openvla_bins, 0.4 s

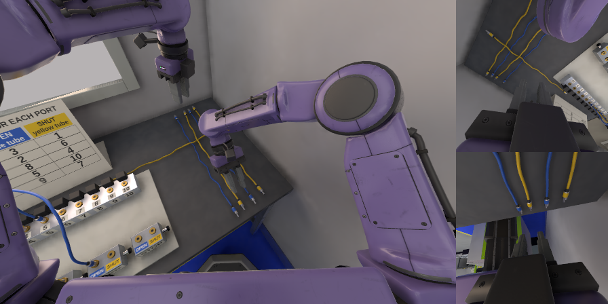R 31 110 550, 34 90 27, 86 -41 31, 24. L -142 -172 514, -10 56 82, -46 71 -54, 25. Base. Camera 1486, 0 -60 -80

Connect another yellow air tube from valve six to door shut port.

124 145 165 123 131 126 66 124 130 164 145 126 165 68 128 128 128
